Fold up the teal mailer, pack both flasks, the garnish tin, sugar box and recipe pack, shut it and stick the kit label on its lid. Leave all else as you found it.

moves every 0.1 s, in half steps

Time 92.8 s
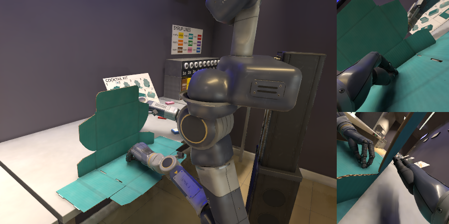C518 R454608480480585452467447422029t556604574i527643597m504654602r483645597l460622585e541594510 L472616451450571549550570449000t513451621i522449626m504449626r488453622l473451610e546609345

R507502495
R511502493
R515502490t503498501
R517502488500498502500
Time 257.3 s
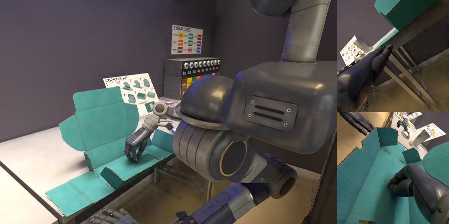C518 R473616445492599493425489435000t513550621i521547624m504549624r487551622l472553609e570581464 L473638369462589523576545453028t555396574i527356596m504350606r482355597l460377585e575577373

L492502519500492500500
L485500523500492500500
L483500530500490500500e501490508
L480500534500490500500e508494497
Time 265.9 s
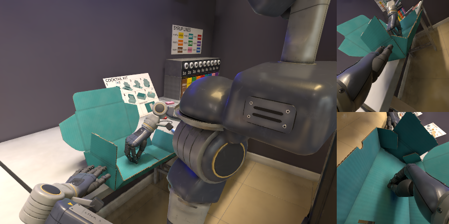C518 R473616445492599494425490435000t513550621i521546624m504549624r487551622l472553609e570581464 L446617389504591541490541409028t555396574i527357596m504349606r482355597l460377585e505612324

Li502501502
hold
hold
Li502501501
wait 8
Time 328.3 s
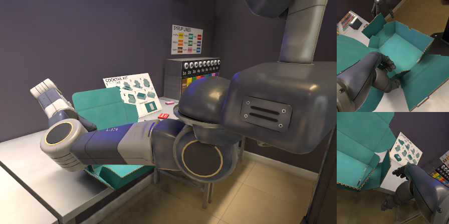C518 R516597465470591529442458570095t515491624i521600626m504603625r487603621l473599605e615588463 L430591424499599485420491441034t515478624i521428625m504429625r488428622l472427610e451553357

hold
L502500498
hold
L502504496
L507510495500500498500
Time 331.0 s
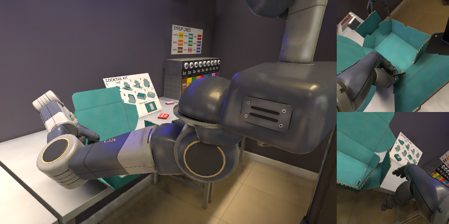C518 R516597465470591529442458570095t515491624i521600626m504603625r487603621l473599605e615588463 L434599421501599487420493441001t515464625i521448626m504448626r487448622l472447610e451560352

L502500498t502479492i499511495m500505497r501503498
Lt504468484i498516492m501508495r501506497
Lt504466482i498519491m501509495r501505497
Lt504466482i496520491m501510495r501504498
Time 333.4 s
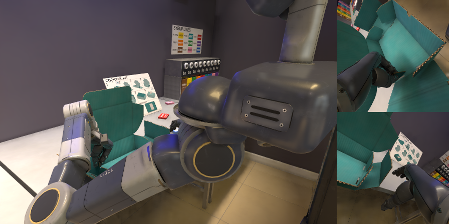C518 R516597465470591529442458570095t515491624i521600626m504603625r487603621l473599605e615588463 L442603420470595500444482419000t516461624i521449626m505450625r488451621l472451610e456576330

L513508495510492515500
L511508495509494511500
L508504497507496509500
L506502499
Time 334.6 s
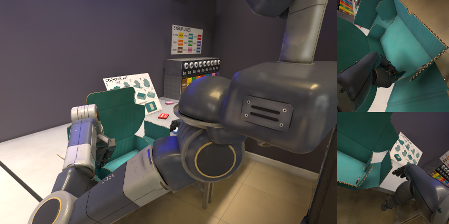C518 R516597465470591529442458570095t515491624i521600626m504603625r487603621l473599605e615588463 L443604420466594501449482416000t516461624i521449626m505450625r488451621l472451610e457578329

L498496502496500496500
L500498500498500498500
L502500498498500500500
L502500498
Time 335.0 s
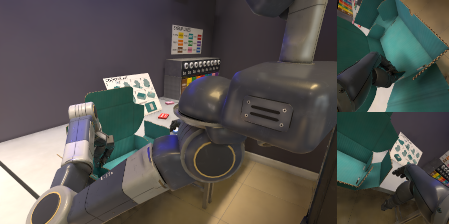C518 R516597465470591529442458570095t515491624i521600626m504603625r487603621l473599605e615588463 L443604420468595499448482416000t516461624i521449626m505450625r488452621l472451610e457577330

hold
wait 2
R498500498496502502500
R492502497492502503500
R486506499489502505500
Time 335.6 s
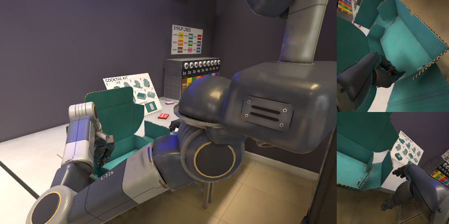C518 R515598464469592526443460572095t515491624i521600626m504603625r487603621l473599605e614589462 L443604420468595499448482416000t516461624i521449626m505450625r488452621l472451610e456577330

R482506498487504507500
R482506498485504508500
R482504498485504508500
R486504499487504507500
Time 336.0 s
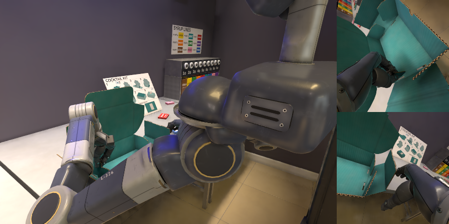C518 R510599464465592517447466578095t515491624i521600626m504603625r487603621l473599605e612591460 L443604420468595499448482416000t516461624i521449626m505450625r488452621l472451610e456577330

R488504497491502505500
R491502493496502504500
R491500487
R492498485506502501500
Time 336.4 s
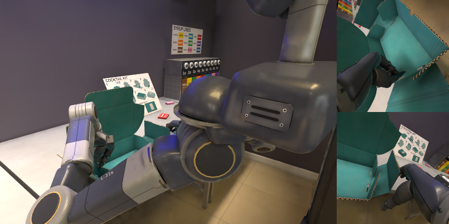C518 R508600462463592515449467579095t515491624i521600626m504603625r487603621l473599605e609593459 L443604420468595499448482416000t516461624i521449626m505450625r488452621l472451610e456577330

R491496487512502501500
R491496487512504499500
R492496485512504499500e469496509
R490496485512504499500
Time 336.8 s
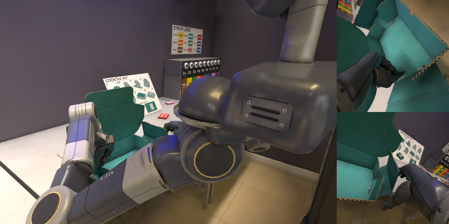C518 R506599460464590524451460577095t515491624i521600626m504603625r487603621l473599605e603593460 L443604420468595499448482416000t516461624i521449626m505450625r488452621l472451610e456577330

R489498487512504499500
R489498487512504499500
R490498485512504499500
R490500485510504499500i500503499
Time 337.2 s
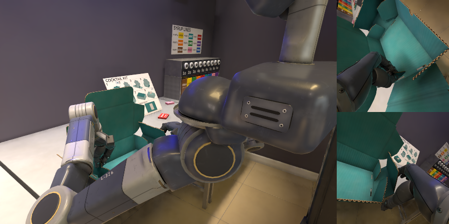C518 R503598457465588533453453575095t515491624i521600626m504603625r487603621l473599605e596593460 L443604420468595499448482416000t516461624i521449626m505450625r488452621l472451610e456577330

R492500485510504497500
R492498485508504497500i501504499
R490500483508502499500t500499500
R488500485508502499500 Lm499508496r500501500
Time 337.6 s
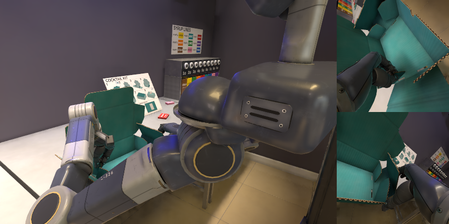C518 R501598454468586540454449573096t512491624i521603625m504603625r487603621l473599605e590594459 L442604420468595499448482416000t516461624i521448626m505450625r488452621l472451610e456577330

R488502485506504499500t502503501i500498500m500497500r500497500l499501499
R489502491506504499500t503507502i500498501m500499500 Lm500506497r500502499
R490500495506504499500t504519503i500492502m500495500r500495500l499500500 Lm501504498r501503499
R492500497t505531502i499485503m500492500
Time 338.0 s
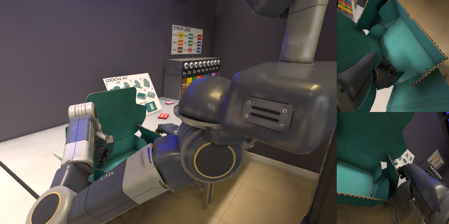C518 R499598453470585544455447572079t510504626i521598626m504599625r487599621l473596606e584593458 L442604420468595499449482416000t516461624i521448626m504451624r488454620l472451610e456577330

R494500499502502498500t506536499i499481503m500489500r500497500l499501500
R494500499504502498500t505526498
R494498499504500498500t504521493i500480497m500482499r500493500l500496502
R496498500t503512493i501481495m500481498r500485500l501487503
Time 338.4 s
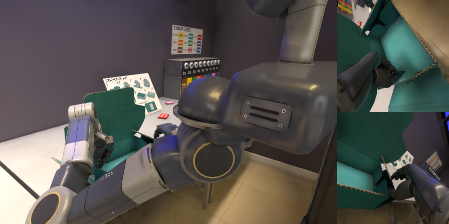C518 R497598453471584546455446571026t515538622i520576627m504581625r487593621l472594608e582593458 L442604420468595499448482416000t516461624i521448626m504450625r488454621l472451610e456577330

R496500500504498498500t502503496i501491496m500487498r500484500l500486503
R496500498504498498500t500492501i501498498m500499500r500491501l500494501
R496500498504498498500t499486503i500500499m500502501r500494500l499497500
R496500500504500498500t499473504i501511501m500511502r500504500l500504500 L502498500
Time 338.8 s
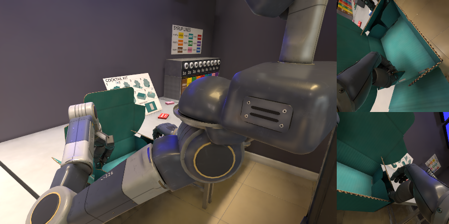C518 R496597453472582549454444568029t515531622i521574625m504576625r487579622l472583610e581592459 L443604420468595499448482416000t516461624i521448626m504450625r489454621l472451610e456577330

R496502500506500497500t499472503i500514501m500511501r500507500l500506500
Rt501473501i501513500e495492506
R498508502t502479500i500505500
Rt504485499i500500499
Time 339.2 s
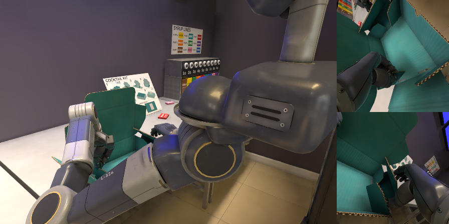C518 R495598453473582551453443567071t514501624i521589625m504586625r487587622l472589609e579591459 L442604420468595499448482416000t516461624i521448626m504450625r489454621l472451610e457577330

Rt502496499i500499500r500498500l501497500 Lt500467483i497523489r500503498
Rt501512500i500496500m500498500r500495500l501495500
Rt500515501l500496500
hold
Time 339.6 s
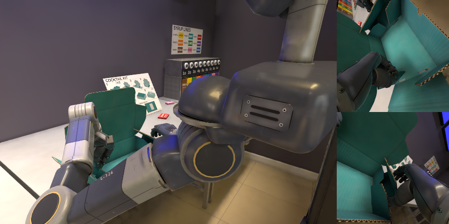C518 R495598453473582551453443567060t515510625i521586625m504585625r487582622l473584609e579591459 L443604420468595499448482416000t516461624i522448626m504450625r488454620l472451610e457577330

Rt501507500i500496500m500497500r500497500l500498500
Rt501505500i500496500m500496500r500496500l500497500
Rt501505499i500495500m500496499r500496500l500496500
R504498498t500505500i500494500m500496500r500496500l500496500
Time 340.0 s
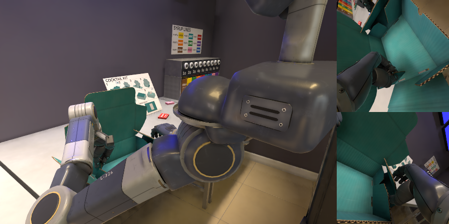C518 R495598453473582551453443567049t515517624i521582625m504580625r487578622l472580609e579591459 L443604420468595499448482416000t516461624i522448626m504450625r488454620l472451610e457577330

Rm500496500r500496500l500496500
R504498498t500501500r500496500l500496500
Ri500496500m500497500r500496500l500496500
Rm500497500r500496500l500496500
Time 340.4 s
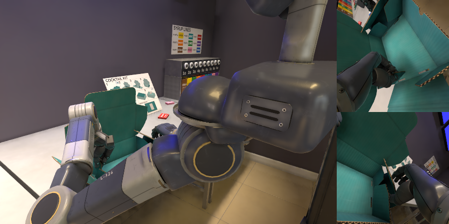C518 R495598453473582551453443567043t515519624i521579625m504576625r488573622l472575609e579591459 L443604420468595499448482416000t516461624i522448626m504450625r488453620l472451610e457577330

hold
Rr500498500
Rt500499500
L504502498504500504500
L506504497505500507500
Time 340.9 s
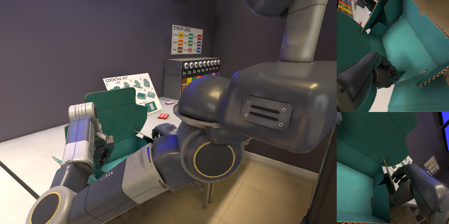C518 R495598453473582551453443567043t515519624i521578625m504574625r488571622l472573609e579591459 L443604420467595500448482416000t516461624i522448626m504450625r488453620l472451610e457577329

Rt500499500 L507506495505500507500
L507506495507500509500
L507506495509500509500
Ri500499500 L509508495507500509500
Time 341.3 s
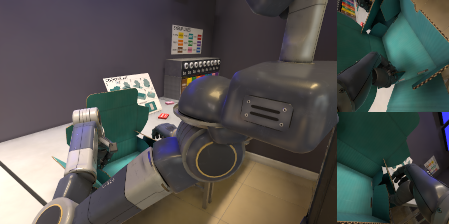C518 R495597453473582551453443567043t515518624i521578625m504574625r488571622l472573609e579591459 L443605419462592505450484415000t516461624i522449626m504450625r488453621l472451610e460581326

L509508495505500507500
Lt500467483m501504499r501505497
hold
hold
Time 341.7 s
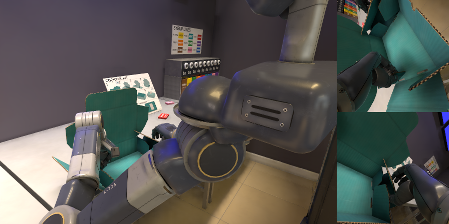C518 R495597453473582551453443567043t515518624i520577625m504574625r488571622l472573609e579591459 L444605419459591508450485415000t515462624i522449626m504450626r488453620l472451610e461582324

L504508498
L504510498
hold
hold
L504512498
hold
hold
L504510498498500500500
L504512498
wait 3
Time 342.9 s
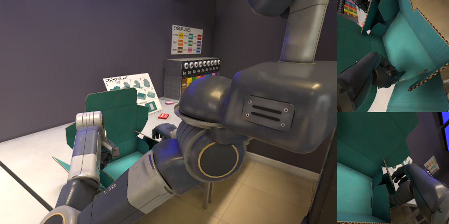C518 R496597453473582551453443567043t515518624i520578625m504574625r488571622l472573609e579591459 L444605419458591508450485414000t515462624i522449626m504450626r488453620l472451610e461582324

R504498502494490497500t500498500i500501500m500502500r500502500l500502500
R508496503489482493500t500490501i501508501m500510501r500512501l500511500
R514498501483480488500t500482501i501515501m500519501r500520501l500521498 Lt502467483i497521489m500504498
R516498498481482486500t500482500i500517500m500519500r500517501l500521496
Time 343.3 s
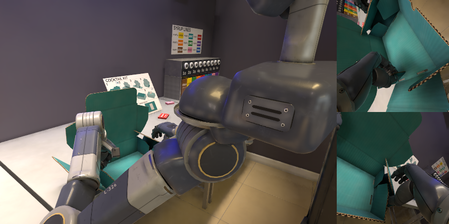C518 R497597453472587541443451566062t514508625i521586627m504585626r487582623l472585610e585590461 L444605419458591508450485415000t515462624i522449626m504450625r488453620l472451610e461583324

R519498490483484488500r500515499
R522498484489486491500e517496508
R526500479
R529500475500500498500
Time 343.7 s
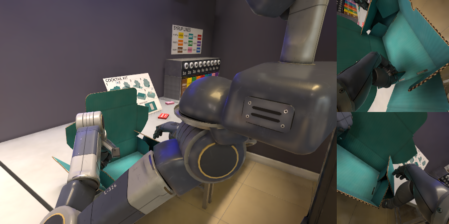C518 R502598449475592531434460564085t514497624i521597626m504597625r487597622l472598606e589590462 L444605419458591508450485415000t515462624i521449625m504450625r488453620l472451610e461583324

R523500472502510500500
R517502472504520502500
R507502477504526502500
R500502482504528502500
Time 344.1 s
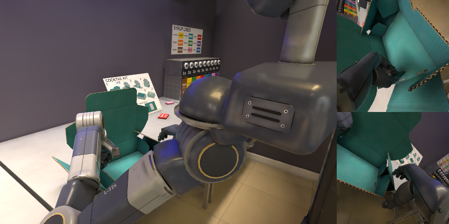C518 R505598444478591536443458571085t514497624i521597626m504597625r487597622l472598606e582593458 L444605419458591508450485415000t515462624i521449625m504450625r488453620l472451610e461583324

R494500483504530504500e451526450
R491500487506530505500e472558408
R493506491508528503500e487560400
R492510497512526503500e491542419
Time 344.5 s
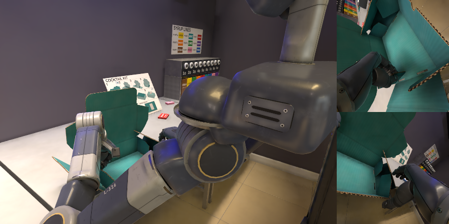C518 R504598442485589544461454580085t514497624i521597626m504597625r487597622l472598606e575602442 L444605419458591508450485415000t515462624i521449625m504450625r488453620l472451610e461583324

R488508503517518506500e498526445
R487508507517510506500e504516466
R489504511506504503500
R489496513494498499500e499502492
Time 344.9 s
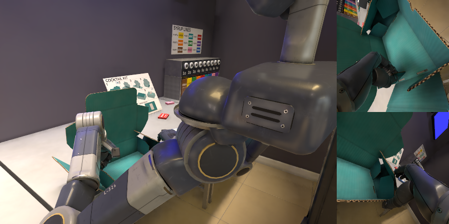C518 R501600443487584553470446578085t514497624i521597626m504597625r487597622l472598606e574606434 L444605419458591508450485415000t515462624i521449625m504450625r488453620l472451610e461583324

R490494515490494497500t501500500
R491494513490494497500e496500496
R491494511490496497500
R489494511490496497500
